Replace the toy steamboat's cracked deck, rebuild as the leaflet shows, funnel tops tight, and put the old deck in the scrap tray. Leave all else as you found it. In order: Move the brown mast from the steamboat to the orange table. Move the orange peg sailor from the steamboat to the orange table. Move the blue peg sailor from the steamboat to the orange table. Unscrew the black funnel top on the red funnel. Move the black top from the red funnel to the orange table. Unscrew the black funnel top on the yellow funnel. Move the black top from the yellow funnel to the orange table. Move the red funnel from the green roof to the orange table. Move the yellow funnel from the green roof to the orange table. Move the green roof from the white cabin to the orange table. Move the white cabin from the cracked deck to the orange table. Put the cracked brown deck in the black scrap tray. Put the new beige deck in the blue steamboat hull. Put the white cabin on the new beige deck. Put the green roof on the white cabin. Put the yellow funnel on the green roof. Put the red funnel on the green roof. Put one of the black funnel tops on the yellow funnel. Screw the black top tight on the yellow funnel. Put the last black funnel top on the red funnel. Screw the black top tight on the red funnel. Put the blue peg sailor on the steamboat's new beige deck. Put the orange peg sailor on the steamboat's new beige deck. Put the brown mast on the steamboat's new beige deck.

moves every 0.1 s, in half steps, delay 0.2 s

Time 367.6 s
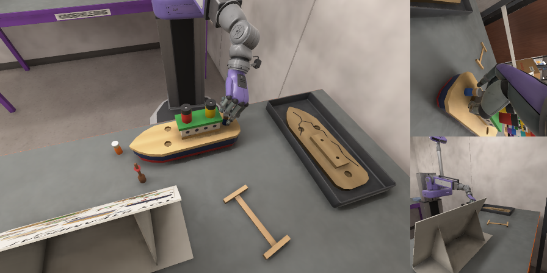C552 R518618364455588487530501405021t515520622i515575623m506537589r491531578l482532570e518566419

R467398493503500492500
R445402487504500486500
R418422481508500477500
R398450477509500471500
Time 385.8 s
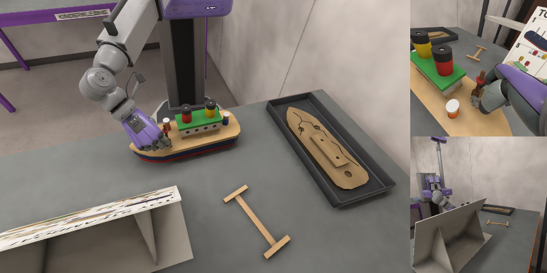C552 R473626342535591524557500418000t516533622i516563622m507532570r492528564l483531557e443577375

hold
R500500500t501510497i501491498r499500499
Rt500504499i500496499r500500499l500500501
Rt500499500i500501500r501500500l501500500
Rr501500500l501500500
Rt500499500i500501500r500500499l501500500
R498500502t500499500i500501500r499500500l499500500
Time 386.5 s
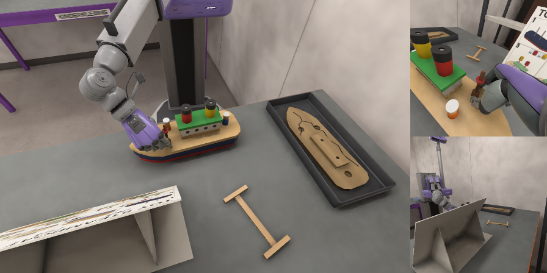C552 R473627342535591524557500418002t516532622i516564622m507532570r493528564l484531556e443578375

Rt500497500i500502500l499500500
R500500502t499492500i499507501m500500503r499500503l500500502
Rt498487500i499509500m500499507l500500509
Rt498485500i499509500m500502508r499502509l500500507
Rt498486500m500501506r500501506l500501510
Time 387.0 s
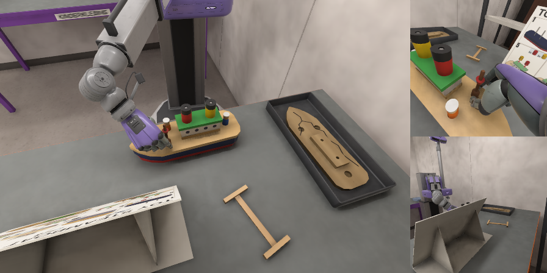C552 R473627342535591524557500418007t517529621i515569623m507532571r492528566l483531557e443578375

Rt498489501i500502500m499504510r500501504
Rr500501503l500501505
R500492502t498496501m500502507r499501503l500502504
R500476502m500501503r499501503l500501502
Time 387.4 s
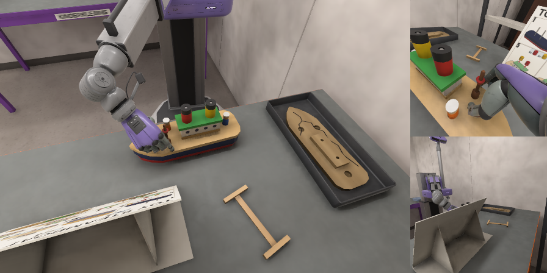C552 R473627342535591524557500418024t516516621i515575623m506534581r492530574l482531567e443578375

R498458502t499502500l500501502
R500444502t500506500m500501501
R500438502t501507500
R500436502
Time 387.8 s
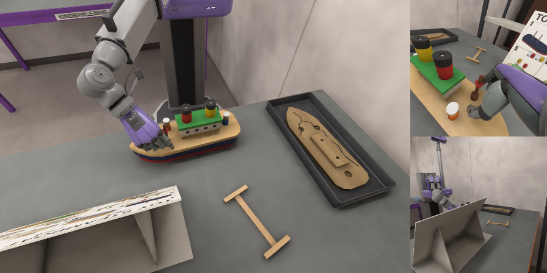C552 R473621342535591524557500418027t514514622i515575623m506536586r491531578l482532569e443572375

R500436502
R500436500
R499428504500502500500
R498416510498504502500
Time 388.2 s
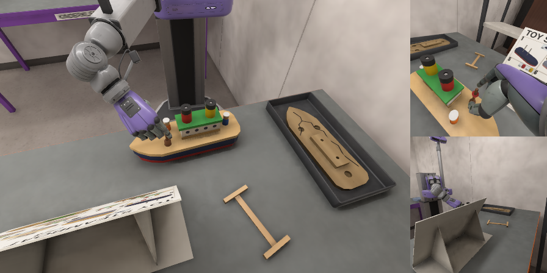C552 R473609342534591524557500418021t515520622i515575623m506537587r491531578l482532570e443561375

R501408520497510506500t500499500i500501500
R500412536494518511500t500495500i500505500
R500424549492524515500t500492500i500508500
R502438553491526517500t500489500i500510499
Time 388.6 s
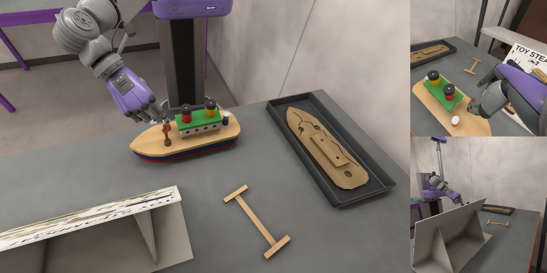C552 R473592344533592521553500415022t515520622i515576623m506537587r491531578l482532570e445546382

R503454547492524515500t500489500i500510499
R501470533494518509500
R501484518497510506500
R499494508i500502500
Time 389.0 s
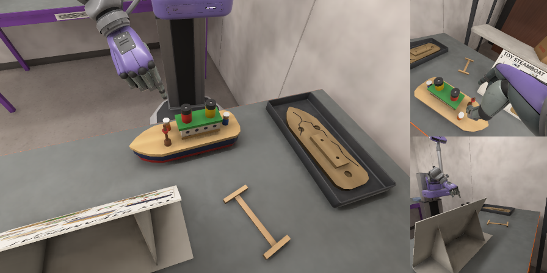C552 R473581353526596510537500407039t515508622i515587623m506537587r491531578l482532570e452536398

hold
hold
hold
hold
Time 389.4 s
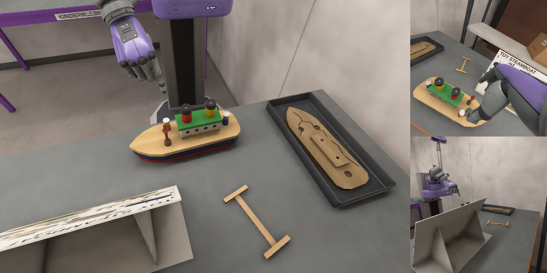C552 R473580355524597509535500406043t515505622i515590622m506537587r491531578l482532570e453535399

hold
hold
hold
hold
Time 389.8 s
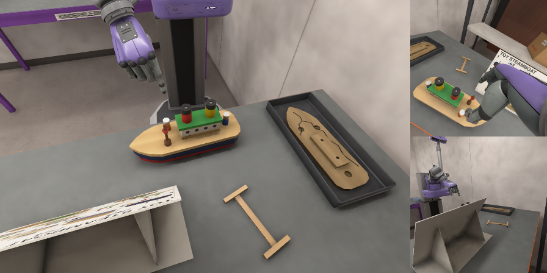C552 R473580355524597509535500406043t515505622i515590622m506537587r491531578l482532570e453535399

hold
hold
hold
hold
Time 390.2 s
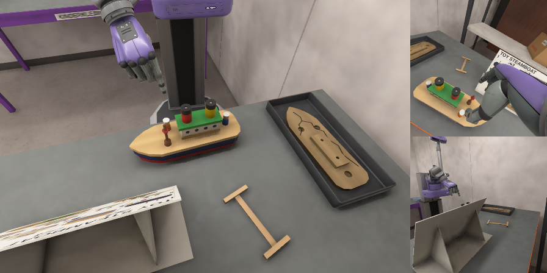C552 R473580355524597509535500406043t515505622i515590622m506537587r491531578l482532570e453535399

done
